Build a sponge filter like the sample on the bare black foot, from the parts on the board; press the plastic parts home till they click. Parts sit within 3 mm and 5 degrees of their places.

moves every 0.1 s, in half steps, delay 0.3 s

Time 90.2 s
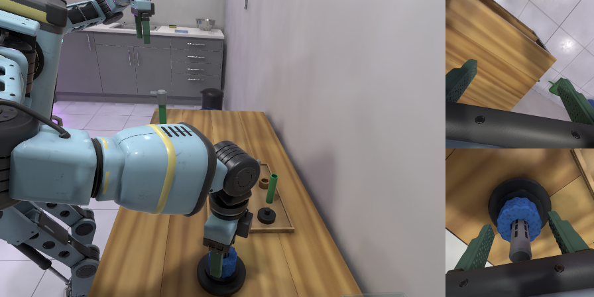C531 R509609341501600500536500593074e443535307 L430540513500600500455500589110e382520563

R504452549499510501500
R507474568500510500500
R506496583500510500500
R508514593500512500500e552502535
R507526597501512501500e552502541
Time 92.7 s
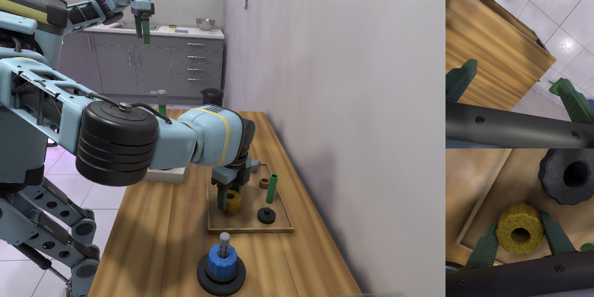C531 R514621391501600500561500580055e468544332 L430540513500600500455500589110e383521563

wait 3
R501484499
R501466496
R500450482500502500500
R499444462501504501500
R496438438501506501500
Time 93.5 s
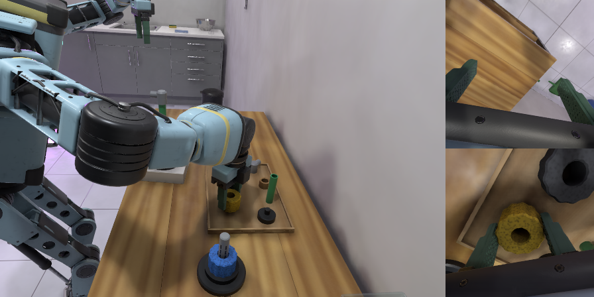C531 R514618390501600500561500580055e468543331 L430540513500600500455500589110e383521563

R493436418499508501500
R492438407499508501500
R492442404500508500500
R489446404500510500500
R488446406500510500500
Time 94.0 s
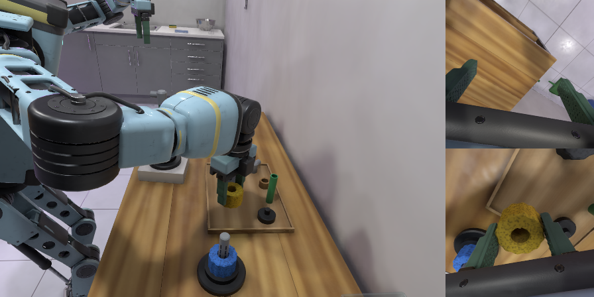C531 R513603375501600500565500576055e461539322 L430540513500600500455501589110e383521563

R486452407499508501500
R489460413499508501500
R495480431500506500500
R497500452500504500500
R500516476
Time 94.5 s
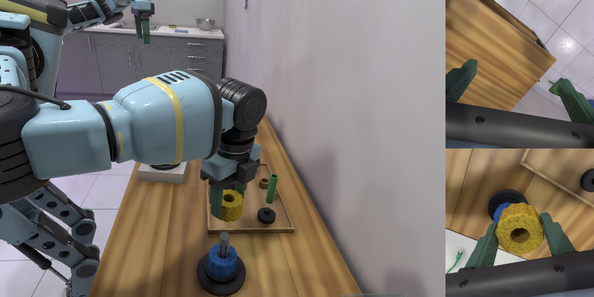C531 R510589350500600500570500571055e446534309 L430540513500600500455501589110e383521563

R500522492
R500522500
R499518501
R499510501500502500500
R501504501
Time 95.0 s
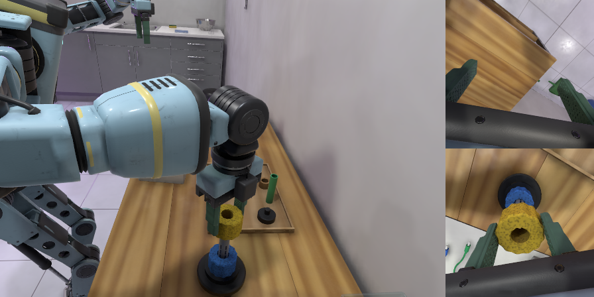C531 R509591341500600500572500569055e440533306 L430540513500600500455500589110e383521563

hold
R500500500
hold
R499506499
R497512497
R499516499
